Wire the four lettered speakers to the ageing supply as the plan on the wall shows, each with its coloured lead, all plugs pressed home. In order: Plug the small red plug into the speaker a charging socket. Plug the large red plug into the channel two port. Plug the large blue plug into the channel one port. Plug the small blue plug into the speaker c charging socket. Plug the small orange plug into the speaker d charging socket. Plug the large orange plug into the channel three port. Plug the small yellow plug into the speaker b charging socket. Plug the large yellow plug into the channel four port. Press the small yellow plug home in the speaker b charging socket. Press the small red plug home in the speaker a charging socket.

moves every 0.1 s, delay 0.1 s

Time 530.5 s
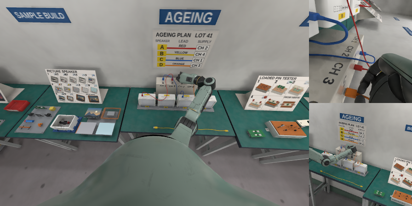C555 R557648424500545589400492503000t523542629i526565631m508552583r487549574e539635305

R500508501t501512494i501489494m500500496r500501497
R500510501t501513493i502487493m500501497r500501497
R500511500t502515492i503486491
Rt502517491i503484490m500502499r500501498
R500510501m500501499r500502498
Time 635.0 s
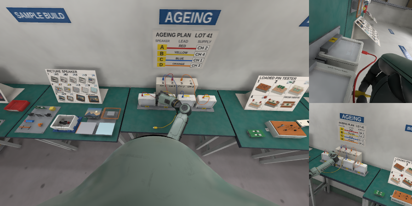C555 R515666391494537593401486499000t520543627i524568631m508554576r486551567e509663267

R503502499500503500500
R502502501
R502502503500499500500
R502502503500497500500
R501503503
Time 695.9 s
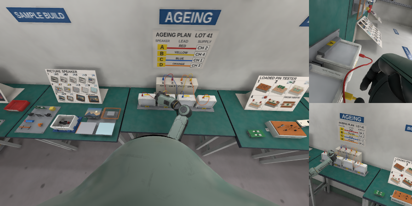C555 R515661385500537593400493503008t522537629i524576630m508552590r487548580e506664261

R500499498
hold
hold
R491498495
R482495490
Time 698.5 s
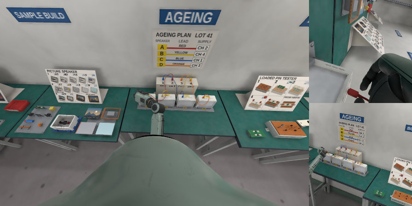C555 R473663392500537593400492503008t522537629i524576630m508552590r487548580e498665258

hold
R499499500i500495500
Rt500502500i500495500
R500499500t500502500i500495500
Rt500499500i501495500
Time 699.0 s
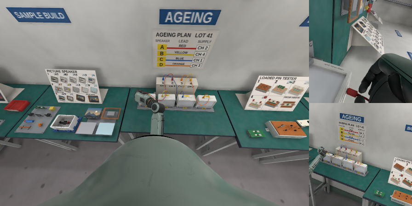C555 R472663392500537593400492503000t522541629i524568631m508552590r487548580e498665259

Ri501495500
Ri501495500
Ri501495499
Rt500503499i500499499
Rt501508497i501495497m500500497r500500498
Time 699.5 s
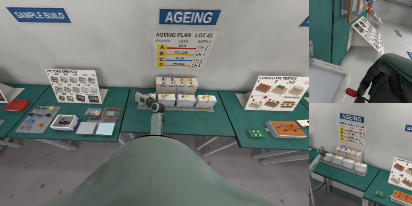C555 R472662392500537593400492503000t522540629i526562631m508552590r487548580e498665259

Rt501510497i501494496m500499496r500500496
hold
Rm500500496r500500496
Ri501493496m500500496r500500497
Rm500500496r500500497
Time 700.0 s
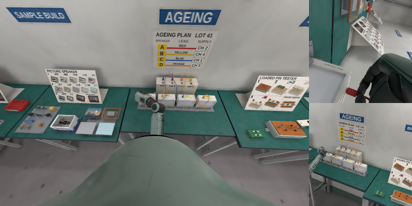C555 R472662392500537593400492503000t522544628i526562631m508552585r487548575e498665259

Rm500500496r500501497
R500501500t501507497m500500496r500501497
R500502500
R500504500t501508496i501492495m500501497r500501497
R500506500t501510495i501490494
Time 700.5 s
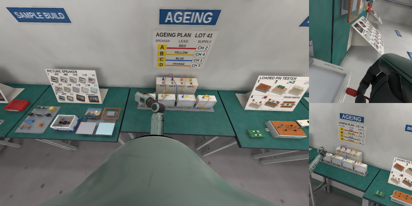C555 R472663392500537593400492503000t522544628i526562631m508552579r487549571e498665259

R500507500t502511494i502489493m500501498r500501498
R500509500t502512494i501487492m500501498r500502499
R501511500t501513494i499486491
Rt503514493i503485490m500501499
hold
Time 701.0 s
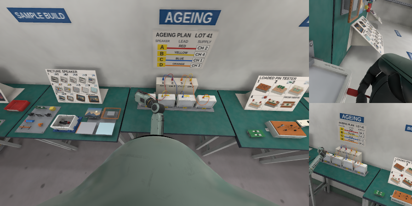C555 R472663393500536593400492503000t521546627i526561630m508554576r487552568e498665259

R500509500t503514493
hold
hold
R500504500t503511494i503488492m500500501r500499500
R500501500t502500500i500501497m500501504r500498505
R500500500t501488501i498516500m500499510r500497509
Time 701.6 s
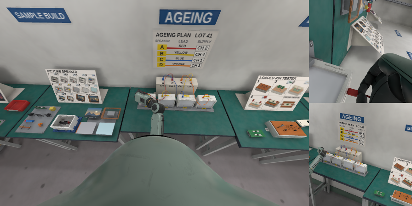C555 R472663392500537593400492503000t521547627i525561630m508554576r487552568e498665259

R500499500t501483502i498518500m500499508r500500508
Rt501482503i497521501r500499507
Rt501488502i499510501m500500503
R500499501t500497500m500499505
R500499500i500499500
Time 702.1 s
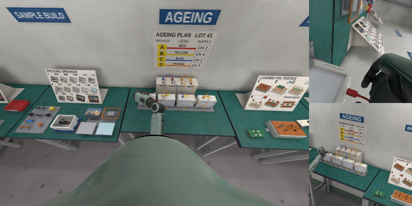C555 R472663392500537593400492503022t522528629i523584630m508553585r487549579e498665259

R500498496t500502499m500500503
R499498492
R500498488
R501497485
R504494482499501500500
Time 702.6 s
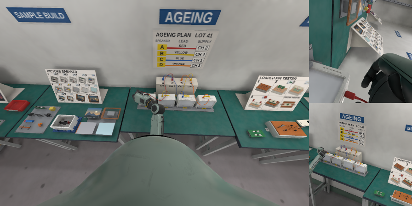C555 R472662389500537593400492503020t522529629i523584630m508553590r487549579e498665256

R507493479497502500500
R511490476495502500500
R514488474494502501500
R517487476493503501500
R517487479493504500500
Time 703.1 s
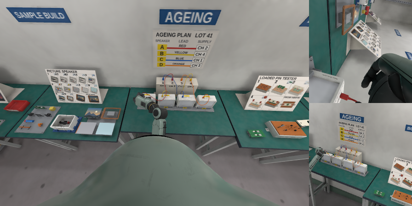C555 R476658378502542591400492505020t522529629i523584630m508553590r487549579e497666247

R515488482493504500500
R513491486494503500500
R508495492
R503498498499501500500
hold
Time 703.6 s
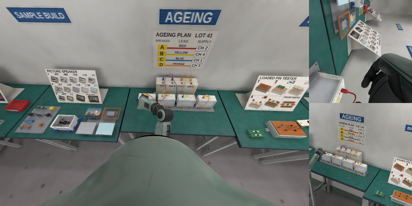C555 R484652367507552585401493512020t522529629i523583630m508553590r487549579e497666246

hold
hold
hold
hold
hold
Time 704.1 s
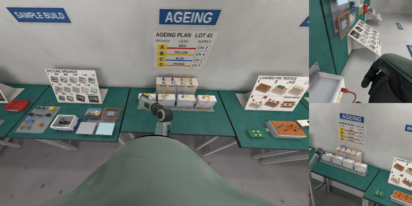C555 R485652367507552585401493513020t522529629i523584630m508553590r487549579e497666246

hold
hold
hold
hold
hold
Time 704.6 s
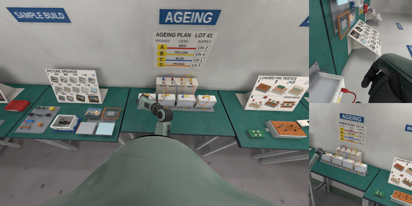C555 R485652367507552585401493513020t522529629i523584630m508553590r487549579e497666246

done
